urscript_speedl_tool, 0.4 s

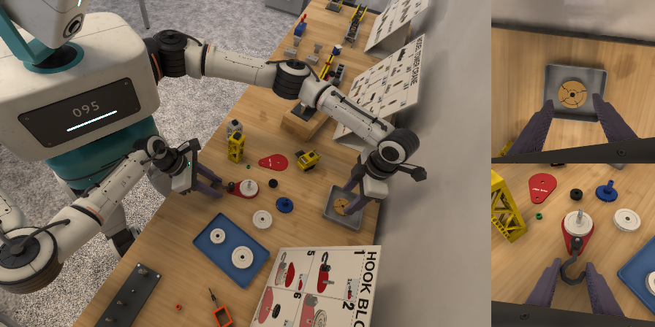R -33 706 378, 60 80 5, 8 0 -100, 42. L 359 661 331, 0 100 0, -18 0 -98, 67. Base. Camera 725, 6 83 56, 100 -8 0

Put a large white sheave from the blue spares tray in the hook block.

speedl(in_tool([0.000, 0.000, 0.000, 0.00, 0.00, 0.00]), a=5) # right
rq_move(187) # right
speedl(in_tool([-0.117, 0.040, -0.042, 0.01, -0.01, -0.10]), a=5) # left
rq_move(116) # left
set_base([0.000, 0.000, 0.000])
